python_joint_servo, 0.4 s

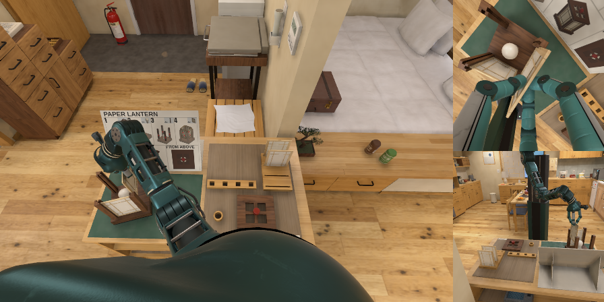R joints -58 34 75 39 -85 112, 303 501 270, 7 16 -98, 63 -78 -8, 1, tips 0 -12 153, 6 4 151, -6 4 152. Torso joints 845. Base. Camera 95 28 946, 52 22 -83, 39 -92 0
arm.servo_j([-1.021, 0.600, 1.315, 0.674, -1.479, 1.953])
arm.gripper.move(0.001)
arm.move_thumb(0.000, -0.012, 0.153)
arm.move_index(0.006, 0.004, 0.151)
arm.move_middle(-0.006, 0.004, 0.152)
torso.move(0.845)
base.move(0.000, 0.000, 0.000)

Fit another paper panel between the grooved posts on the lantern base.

arm.servo_j([-1.020, 0.575, 1.104, 0.702, -1.295, 1.798])
arm.gripper.move(0.000)
arm.move_thumb(0.000, 0.000, 0.147)
arm.move_index(-0.004, -0.002, 0.145)
arm.move_middle(0.005, -0.002, 0.145)
